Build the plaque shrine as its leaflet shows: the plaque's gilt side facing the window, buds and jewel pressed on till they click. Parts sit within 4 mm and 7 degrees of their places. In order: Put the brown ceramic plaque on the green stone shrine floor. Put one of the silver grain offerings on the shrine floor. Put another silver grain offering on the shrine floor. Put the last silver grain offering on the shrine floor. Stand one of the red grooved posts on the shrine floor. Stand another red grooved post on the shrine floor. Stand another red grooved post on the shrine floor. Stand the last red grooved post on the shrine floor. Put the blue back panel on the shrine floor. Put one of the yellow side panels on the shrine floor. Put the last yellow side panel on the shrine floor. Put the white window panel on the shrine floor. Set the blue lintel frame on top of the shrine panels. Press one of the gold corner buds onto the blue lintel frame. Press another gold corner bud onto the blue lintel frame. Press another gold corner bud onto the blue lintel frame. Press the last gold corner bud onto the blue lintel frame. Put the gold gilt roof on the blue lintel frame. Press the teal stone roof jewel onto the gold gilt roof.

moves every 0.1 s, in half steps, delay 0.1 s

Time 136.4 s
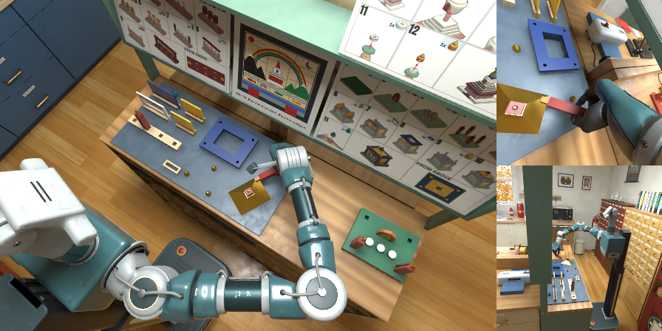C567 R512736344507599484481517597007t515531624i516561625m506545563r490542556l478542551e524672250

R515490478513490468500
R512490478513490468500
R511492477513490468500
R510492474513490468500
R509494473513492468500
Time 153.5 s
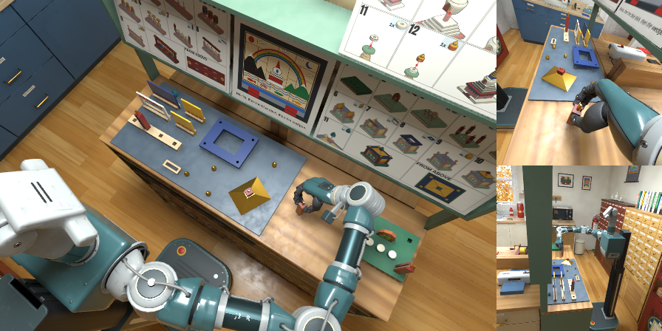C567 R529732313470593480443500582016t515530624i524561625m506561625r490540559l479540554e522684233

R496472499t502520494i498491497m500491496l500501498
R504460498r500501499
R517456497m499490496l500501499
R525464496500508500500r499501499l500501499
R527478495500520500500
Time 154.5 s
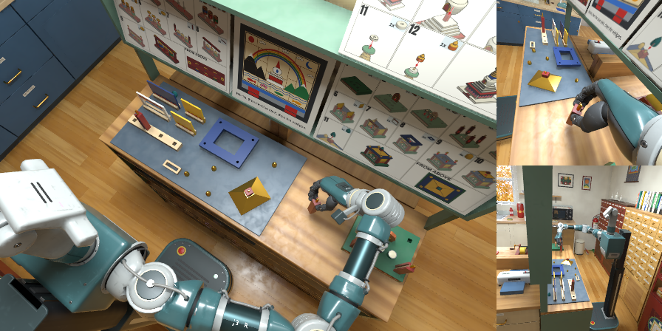C567 R538721312466593489467500594015t516531624i523561625m506561625r490543556l478542551e521681228

R524490492501548499500
R524490492500550500500
R525490494500554500500
R527492495501558499500
R527492492501560499500
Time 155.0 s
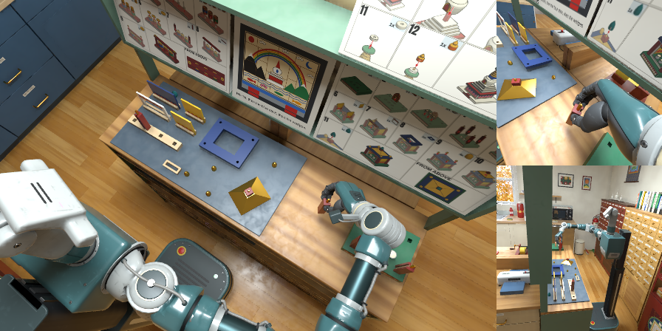C567 R545720311465593504511500599015t516531624i523561625m506561625r490543556l478542551e517679217

R525492491500560500500
R524490492500560500500
R524490495501558499500
R521492495501556499500
R521494495500556500500
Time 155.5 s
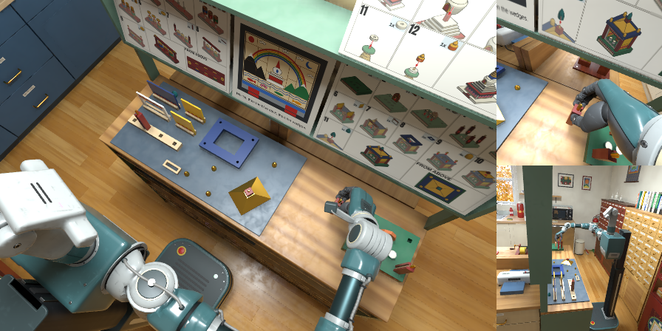C567 R553718310473594522560499580015t516531624i523561625m506561625r490543556l478542551e512676208

R521494495500554500500
R520494497500552500500
R518494495500552500500
R518494495500550500500
R517494497500548500500
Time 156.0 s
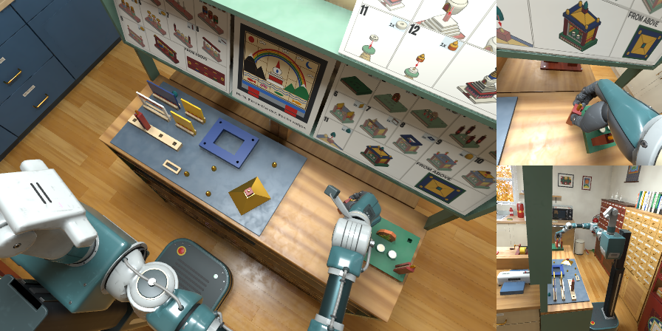C567 R560717309486594532590499543015t516531624i523561625m506561625r490543556l478542551e511675207

R518496498500546500500
R518496498500546500500
R517496497500544500500
R517496497500542500500
R517496497500540500500e518504531
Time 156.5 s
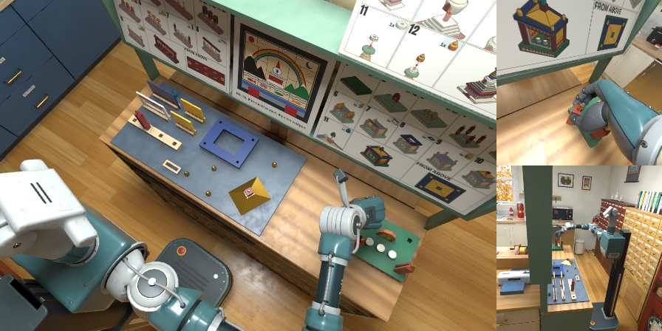C567 R566716309500594535600498503015t516531624i523561625m506561625r490543556l478542551e514677212

R518496498499538499500e518504531
R518496498499536499500e517504532
R518498498499534501500e517506535
R517498497499530501500
R516498498499528499500
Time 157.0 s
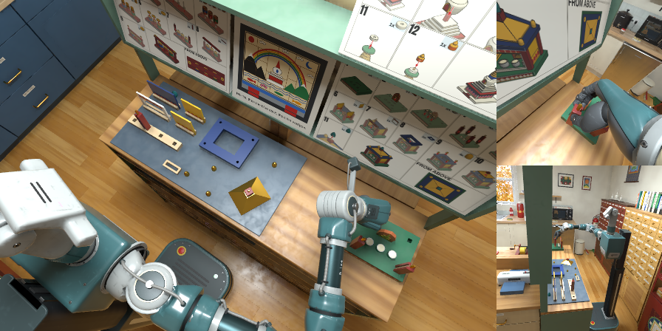C567 R572715308512594533595498470015t516531624i523561625m506561625r490543556l478542551e518678220

R514500500499526499500
R514500500500522500500t501519493
R517502497500518500500
R520506497500512500500
R520512497
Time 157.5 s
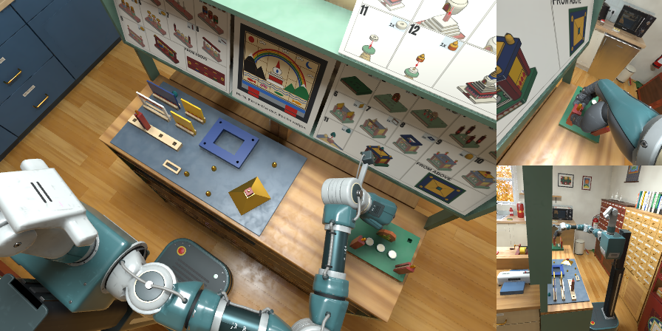C567 R577716308519594529587498450015t516531624i523561625m506561625r490543556l478542551e520680227

R517518497
R510518495
R501516499
R497510500
hold
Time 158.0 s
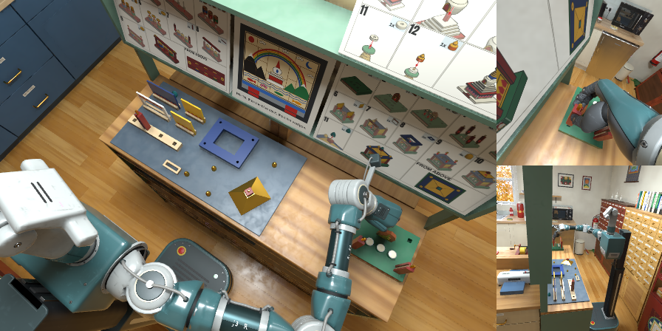C567 R581720307519594529586498448015t516531624i523561625m506561625r490543556l478542551e521681228

R497500500
hold
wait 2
R497500497499498499500
R496502496497496497500
R496506496
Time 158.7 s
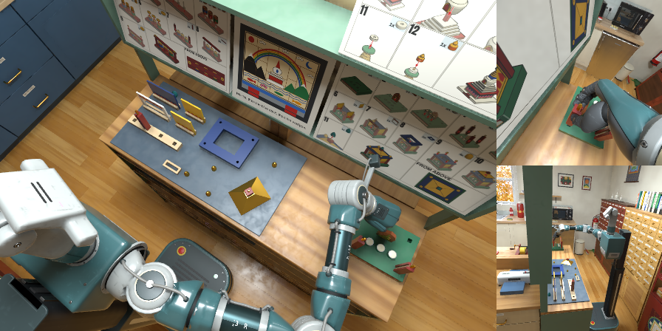C567 R581721307519594528586498449015t516531624i523561625m506561625r490543556l478542551e521681228

R496508499
R497508500
R497506500
hold
hold
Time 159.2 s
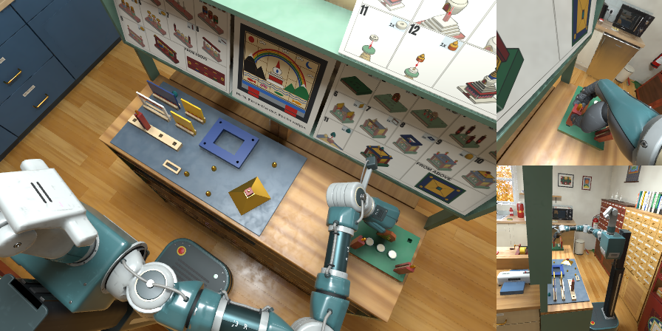C567 R581723306520594528586497450015t516531624i523561625m506561625r490543556l478542551e520681228

hold
R497500500
R496502499
R496504499
hold
R499504499
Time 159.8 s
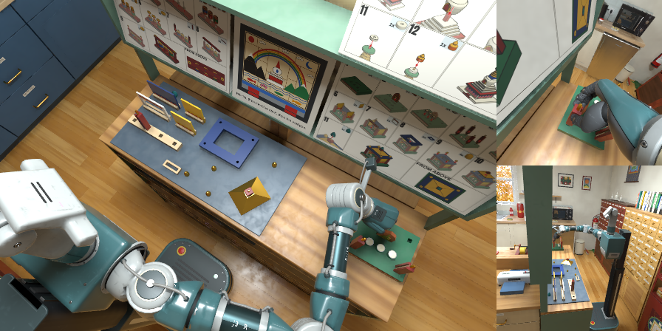C567 R581724306520594528586497450015t516531624i523561625m506561625r490543556l478542551e520681227

R497504500
R497504500t500519494
R497504500
R497506500
R496508499
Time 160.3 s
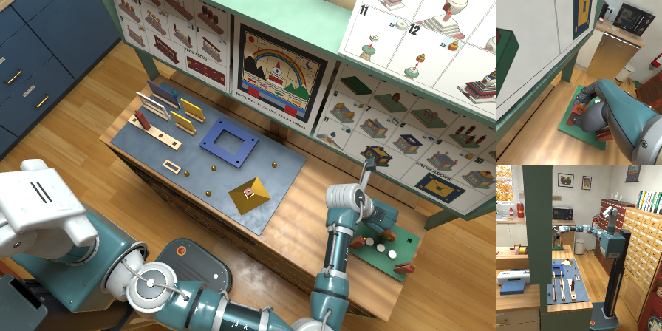C567 R581726306520594528586497450015t515531624i523561625m506561625r490543556l478542551e520682227

R496508499
R496506499
R497506500
R497508500
R499508499
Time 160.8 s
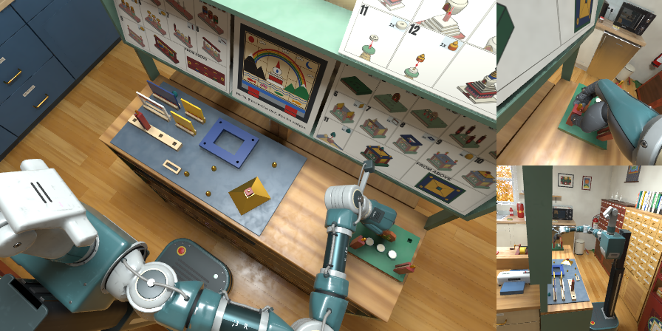C567 R581728306520594528586497450015t515531624i523561625m506561625r490543556l478542551e520682227

R497506500
R497504500
hold
R499498499
hold
hold
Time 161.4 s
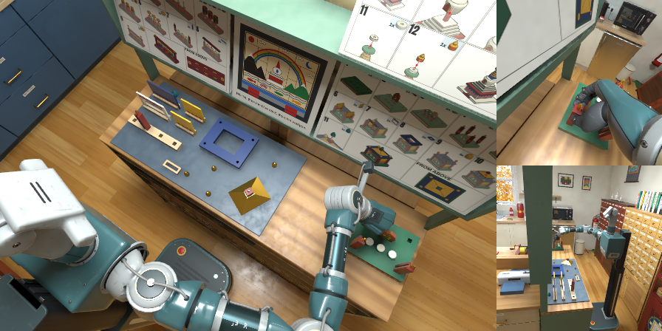C567 R581729306520594528586497450015t515531624i523561625m506561625r490543556l478542551e520683227

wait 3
Rt501513496i499494499m500492497
Rt500504499i500498500m500498499
Rt500499500i500501500m500501500
Rt500499500m500501500
Rt500498500i500502500m500502500
Rt500498500i500503500m500503500
Rt500494500i500507500m500508500r500499502l500499501
Rt500493500i500508500m500509500r500497503l500498504
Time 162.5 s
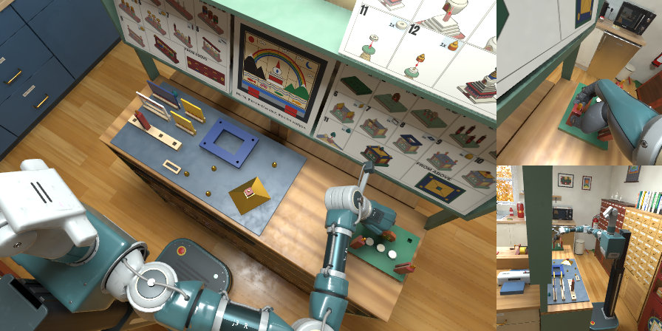C567 R581729306520594528586497450021t515528624i523565625m506564625r490543556l478542551e520683227

Rr500496505l501497504
Rr500499506l501499505
Rr500500505
Rr500500503l500500503
R496494499r500500502l500499502
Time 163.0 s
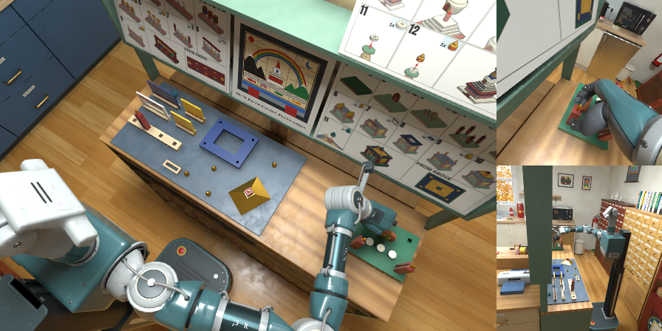C567 R581729306520594528586497450035t515522624i523572625m506572626r490540563l479540557e520683227

R496484499r500500502l500500502
R496472499r500500502
R494464497
R490458493
R480452489500498500500
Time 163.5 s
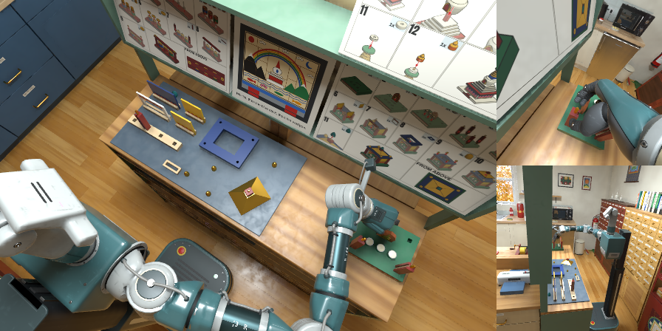C567 R581723306520594528586497450036t515521624i523572625m506572626r490540566l478539559e520682227

R466450490499496501500
R445452503496486502500
R424458522494476500500
R405474546492466500500
R393490562489458500500
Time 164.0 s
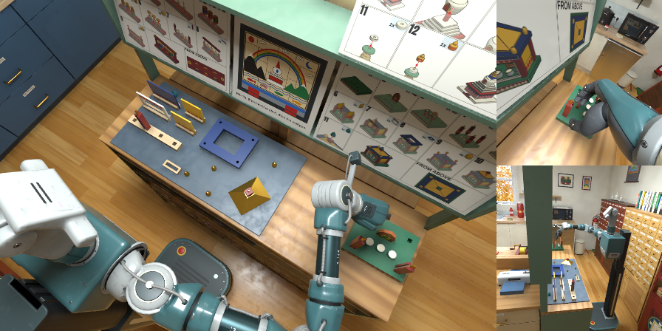C567 R568712307516595527592496461036t515521624i523572625m506572626r490540566l478539559e519679224

R391500570487452499500
R395502569489450498500e509498525
R400500563490450496500
R403500560490450496500
R404502558489450495500
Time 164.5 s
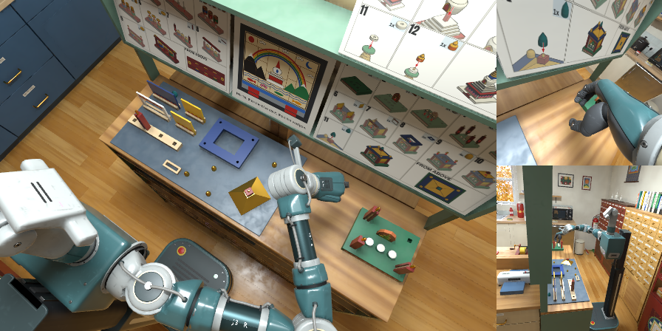C567 R541712324508597522600491503036t515521624i523572625m506572626r490540566l478539559e521679230

R406502560490450493500
R404500558490450493500
R403500557491450492500
R399500559493450490500e506502558
R394502557493450490500e506500561
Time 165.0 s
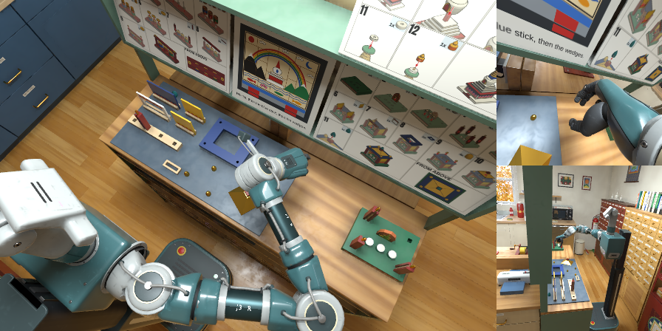C567 R516713339506599516587487547036t515521624i523572625m506572626r490540566l478539559e524682242

R389500560494452492500e504502572
R382502562495452490500e500506582
R376500562497454489500e493504595
R372502561497460492500e485506607
R372502561498476496500e472508624
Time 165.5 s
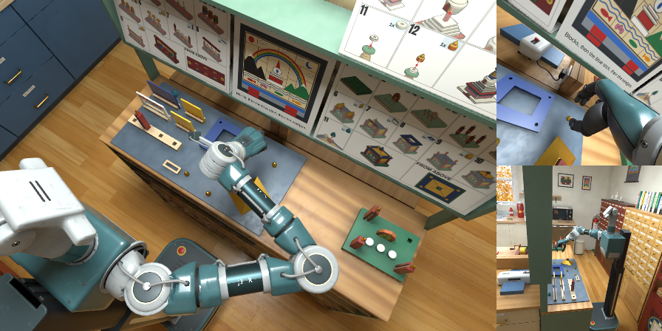C567 R487713354509599514558484579036t515521624i523572625m506572626r490540566l478539559e523682264

R370502559e455506639
R369504558e442502641
R369504555e428502635
R369502552e418500626
R367500551e408478616
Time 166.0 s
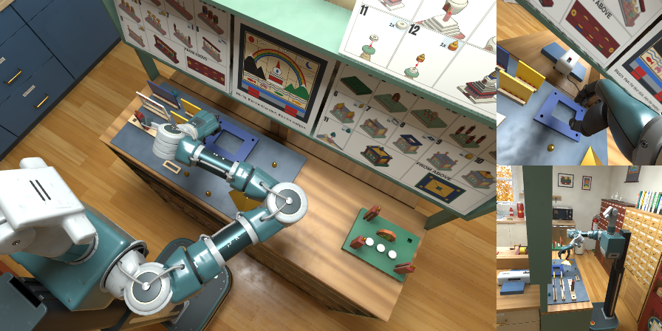C567 R454714369509599514553483583036t515521624i523572625m506572626r490540566l478539559e510683299

R367502551
R369502550
R370504548
R373502548
R380502544
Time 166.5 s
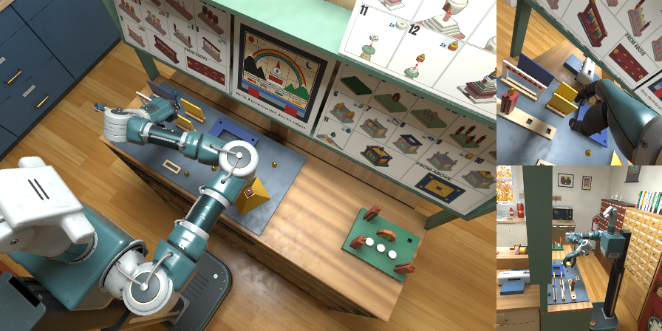C567 R420715383509599514553483583036t515521624i523572625m506572626r490540566l478539559e483681326

R394502537
R413502531
R432504526
R450506519
R465508511
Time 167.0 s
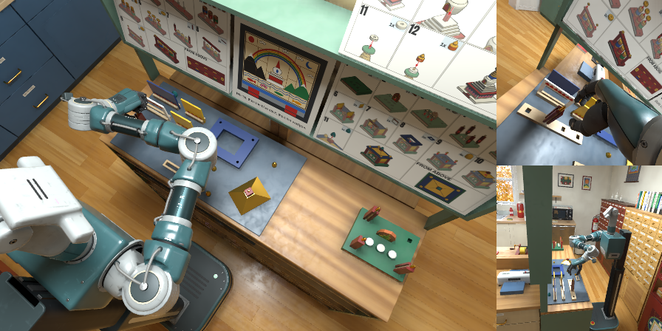C567 R396716392509599514553483583036t515521624i523572625m506572626r490540566l478539559e458681336

R478510506
R486512503
R492510500
R496510499
hold
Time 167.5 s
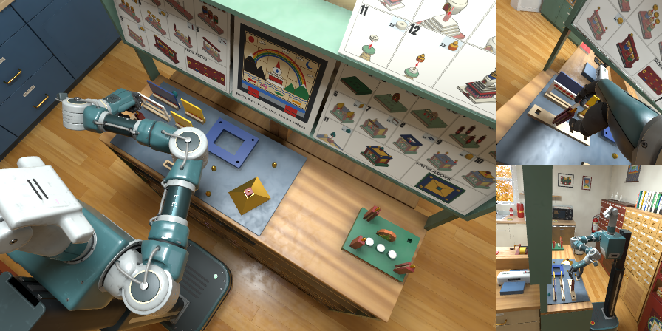C567 R391719393509599514553483583036t515521624i523572625m506572626r490540566l478539559e452683337

R500502497
R500500497
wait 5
R503498497
hold
R503500497
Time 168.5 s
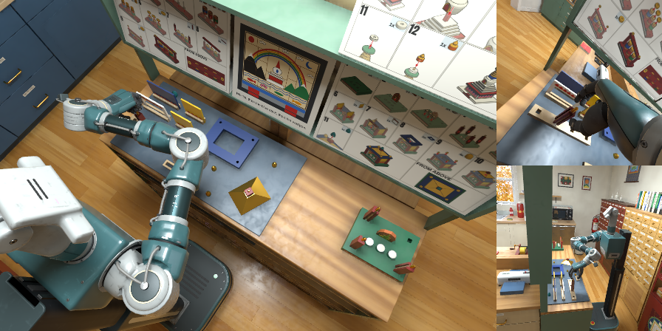C567 R392720393509599514553483583036t515521624i523572625m506572626r490540566l478539559e452683337

hold
hold
R506510503e506492500
R512522508e511484500
R513532509500502500500e508490500
R507534504e504508498
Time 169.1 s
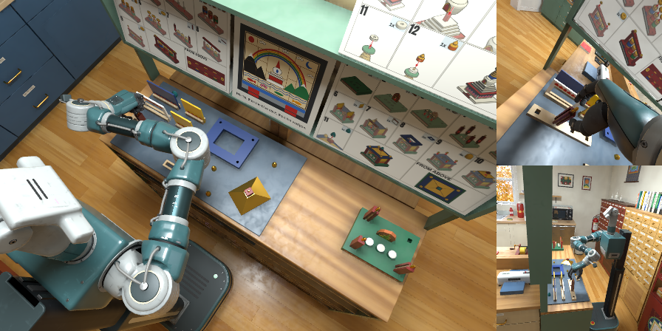C567 R393722394509599514553483583036t515521624i523572625m506572626r490540566l478539559e453682337

R503528500
R500522497
R500516497
R499508499e499518499
R499504499e499516499
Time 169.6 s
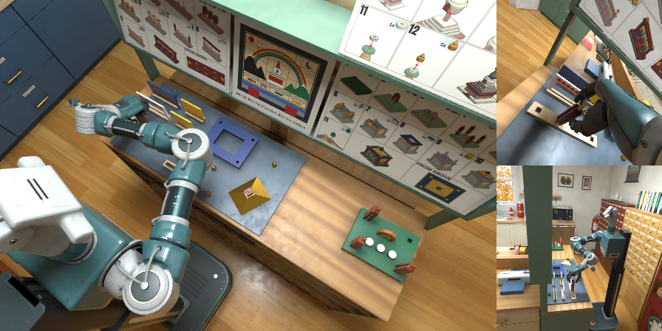C567 R394729395509599514553483583036t515521624i523572625m506572626r490540566l478539559e453684336

Re499512499
hold
hold
hold
Rt500505500i500495500m500495500
hold
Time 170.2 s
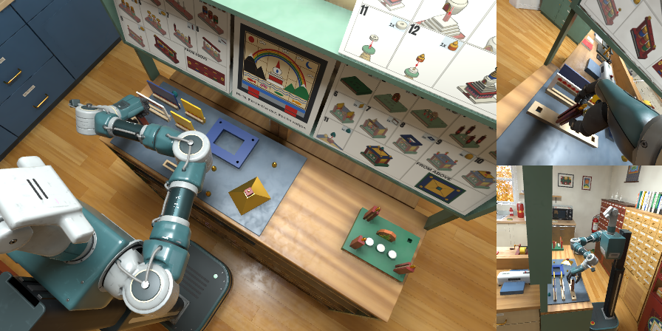C567 R394730395509599514553483583036t515521624i523572625m506572626r490540566l478539559e453686336

Ri500495500m500495500
Rt500504500i500495500m500494500
Rt500504500i500495500m500494500
Rt500504500i500495500m500494500
Rt500504500i500495500m500494500
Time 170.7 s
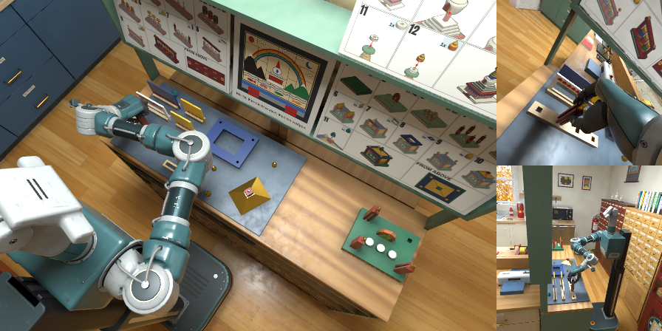C567 R394730395509599514553483583020t515528624i523563626m506563626r490540566l478539559e453686336

Rt500499500i500495500m500494500
Rt500501499i500499499m500498499
R500500497t500507498i500498499m500498498r500500499
Rt501513497i500498499m500498498r500500497l501500497
Ri499497499m500496498
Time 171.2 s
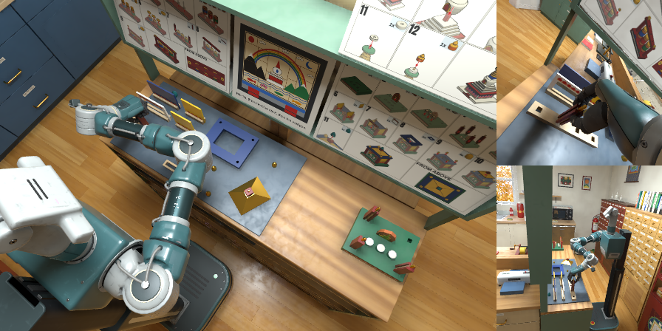C567 R394730395509599514553483583017t515529624i524561625m506561625r490540565l478539559e453686336

Ri499496499m500495498r500500497
R500492497t501514496i499492498m499491497r500500497l501500498
R500478497t501519494i499490497m499490496l500500498
R503466497r500500497l500500498
R505462494t502520493m499489495r500500497l500500498e510470501
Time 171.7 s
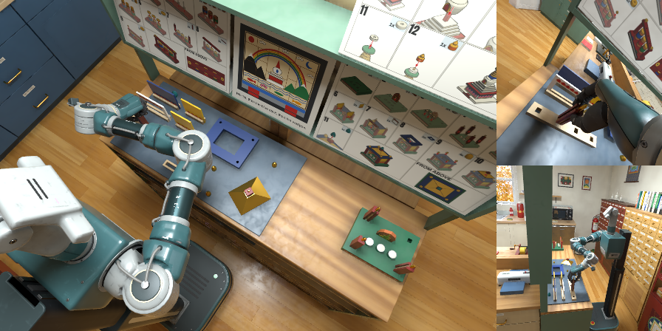C567 R394727395509599514553483583015t515531624i524560625m506560626r490540561l479540555e453686336

R519466488l500501498e523456499
R540472477r500501498l500501498e545458493
R565480468e567474484
R586484458t501514496i498493498m500492497r500501498l500501498
R604486447r500501499
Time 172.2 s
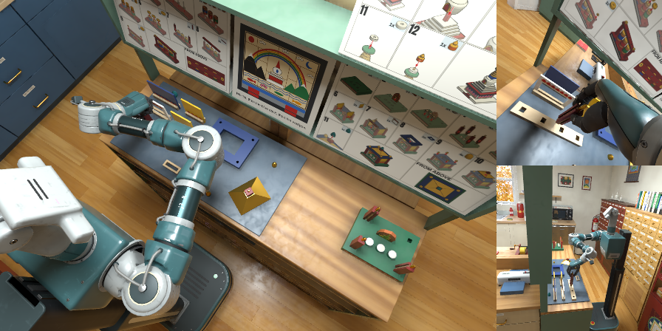C567 R404720390509599514553483583014t515531624i524560625m506560626r490540558l478541552e462678335

R623490439499498499500t501515496l500501499
R632488435t502517495i499491497m500491496r499502499
R638488432t502519494m500490496
R638486432t502520493i499490496m500490495
R636486433
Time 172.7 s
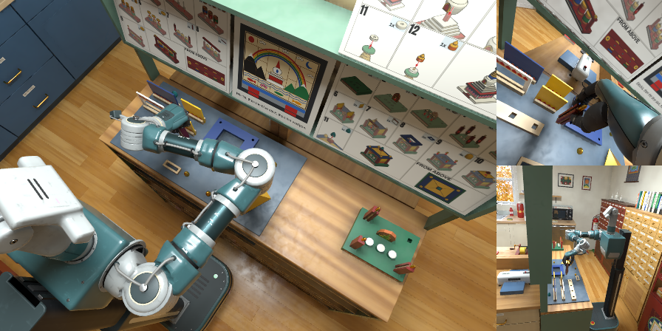C567 R437717375509599514552483583014t515530624i524560625m506560626r490542556l478542551e493678319

R634488433i498491497
R634488433499498499500
R634488431
R632486429
R632486429
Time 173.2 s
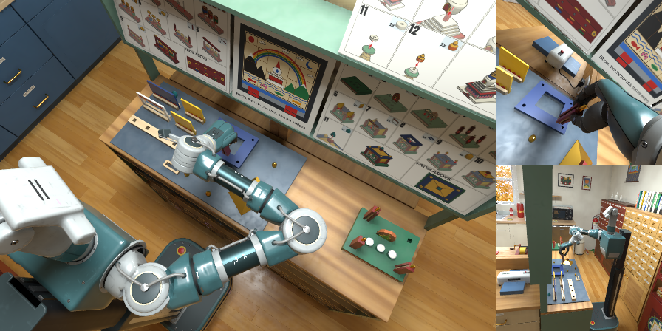C567 R473714358509599514551483584014t515531624i523560625m507560625r490543556l478542551e519679283

R631486428
R631486425500498500500
R629486424501498499500
R630486422
R629486421
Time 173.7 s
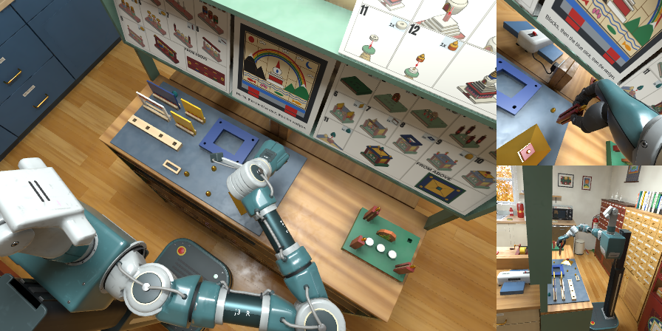C567 R508711339509599514550483585014t515531624i523560625m507560625r490543556l478542551e523678239

R628486419
R626486418501498499500
R626486418
R625486417
R623484415e473500456
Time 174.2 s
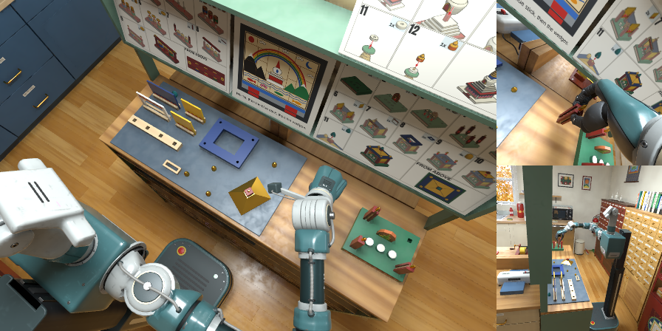C567 R542707318509599515550483585014t515531624i523560625m507560625r490543556l478542551e513675211

R623486412
R622486411499498499500
R622486411
R620486413
R619486414
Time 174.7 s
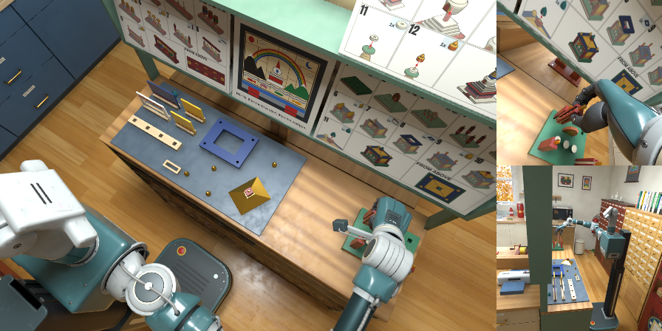C567 R574704295509599514549483586014t515531624i523560625m507560625r490543556l478542551e509674204

R615496427500500497500e527502539
R610510444e534500557
R595534471
R577556503
R555564524
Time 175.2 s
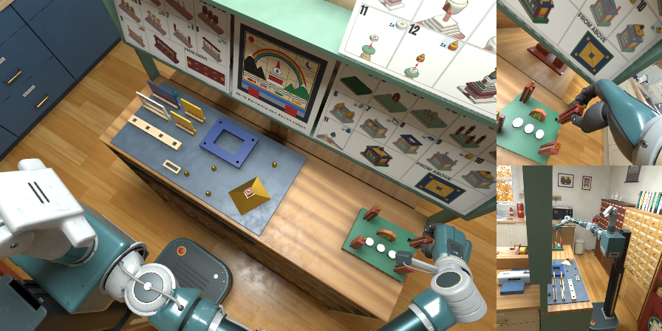C567 R603708282509599515548483586014t515531624i523560625m507560625r490543556l478542551e516675215

R536554529
R519540523
R510528518
R503518511
R499514507
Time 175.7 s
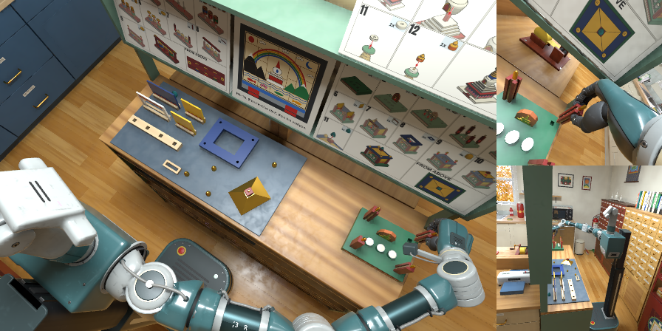C567 R611719288509599514548483586014t515531624i523560625m507560625r490543556l478542551e521679229

R497508503
R496502502500498500500
Re505486510
Re503476506
R497496497
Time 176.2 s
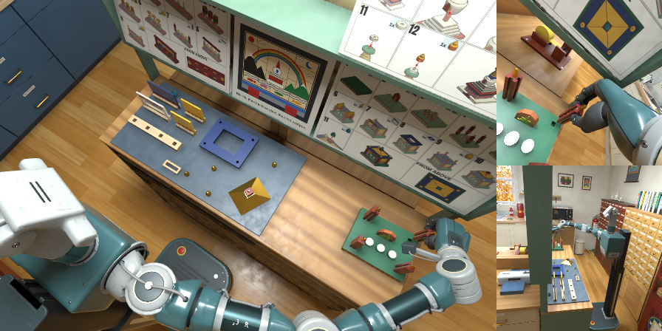C567 R612722288509599514548483586014t515531624i523560625m507560625r490543556l478542551e521679230

hold
hold
hold
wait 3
R492496500
R489496500
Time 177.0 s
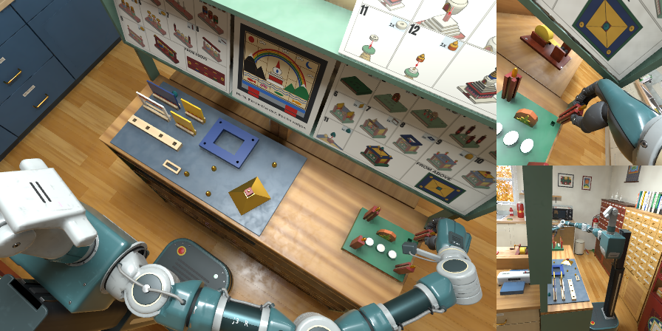C567 R612721288509599514548483586014t515531624i523560625m507560625r490543556l478542551e521677230

hold
hold
hold
R496498502497502503500
R494498503495506506500
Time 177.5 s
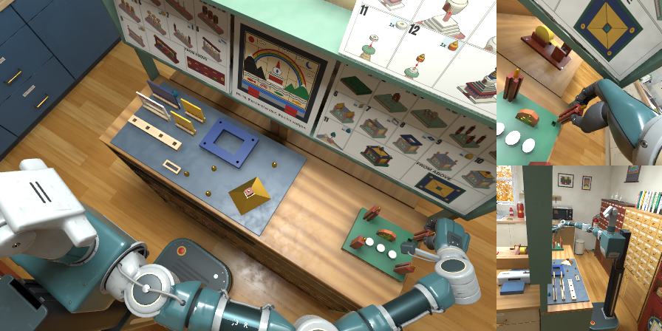C567 R611721288509599514548483586014t515531624i523560625m507560625r490543556l478542551e521677229

R496498504495508509500
R496500504495506509500
R496504502495504506500
R494504500
R496506499
